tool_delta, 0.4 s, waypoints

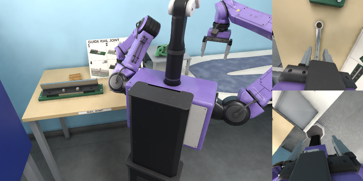R 373 359 833, 0 100 0, 91 0 -42, 94. L -99 648 1107, -1 100 0, -14 0 99, 40. Base. Camera 1527, -1 56 83, 100 1 0

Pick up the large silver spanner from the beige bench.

R500500500 L467504532500498486500 B500500500
